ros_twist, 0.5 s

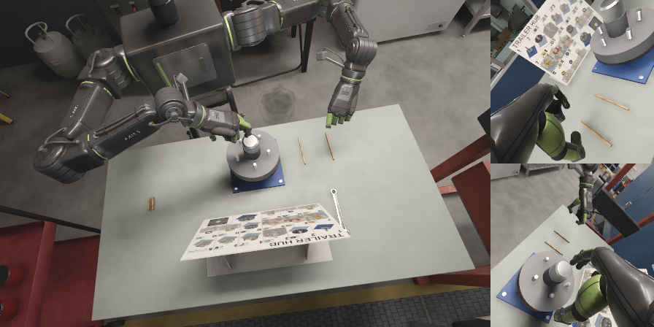R 317 64 1113, 1 0 -100, 16 99 0, 83, tips 15 -2 124, 24 95 125, 6 96 125, -10 41 66, -21 40 59. L 320 407 1015, 0 0 -100, -76 65 0, 27, tips 16 -18 107, 16 -76 108, 7 -43 74, -10 -40 66, -21 -39 60. Base. Camera 714 67 1761, -41 2 -91, 29 95 -11

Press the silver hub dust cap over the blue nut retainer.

right_twist: {linear: {x: -0.018, y: -0.113, z: 0.011}, angular: {x: -0.01, y: -0.01, z: 0.00}}
right_gripper: {position: 0.083}
right_thumb: {thumb_x: 0.000, thumb_y: 0.000, thumb_z: 0.000}
right_index: {index_x: 0.000, index_y: 0.000, index_z: 0.000}
right_middle: {middle_x: 0.000, middle_y: 0.000, middle_z: 0.000}
right_ring: {ring_x: 0.000, ring_y: 0.000, ring_z: 0.000}
right_little: {little_x: 0.001, little_y: -0.002, little_z: 0.003}
left_twist: {linear: {x: 0.000, y: 0.000, z: 0.000}, angular: {x: 0.00, y: 0.00, z: 0.00}}
left_gripper: {position: 0.028}
left_thumb: {thumb_x: 0.000, thumb_y: 0.000, thumb_z: 0.000}
left_index: {index_x: 0.000, index_y: 0.000, index_z: 0.000}
left_middle: {middle_x: 0.000, middle_y: 0.000, middle_z: 0.000}
left_ring: {ring_x: 0.000, ring_y: 0.000, ring_z: 0.000}
left_little: {little_x: 0.000, little_y: 0.000, little_z: 0.000}
cmd_vel: {linear: {x: 0.000, y: 0.000}, angular: {z: 0.000}}
